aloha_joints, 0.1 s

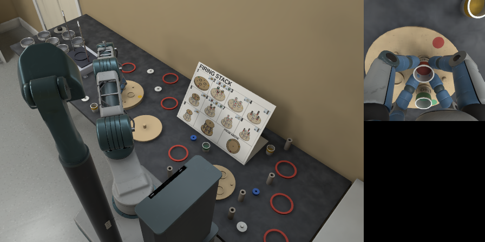R joints 22 10 68 48 0 64 -18, 660 -348 813, 0 0 -100, 97 -26 0, 29, tips 0 -25 158, 23 0 157, 0 23 158, -24 0 158. Torso joints 593. Base. Camera -419 260 1907, 47 -48 -74, -71 -70 0
[0.392, 0.177, 1.194, 0.832, -0.003, 1.118, -0.307, 0.18, 0.000, -0.025, 0.158, 0.023, 0.000, 0.157, 0.000, 0.023, 0.158, -0.024, 0.000, 0.158, 0.593, 0.000, 0.000, 0.000]

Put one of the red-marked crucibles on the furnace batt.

[0.392, 0.177, 1.197, 0.832, -0.002, 1.114, -0.307, 0.09, 0.000, -0.023, 0.157, 0.020, 0.000, 0.156, 0.001, 0.019, 0.156, -0.020, 0.000, 0.156, 0.593, 0.000, 0.000, 0.000]
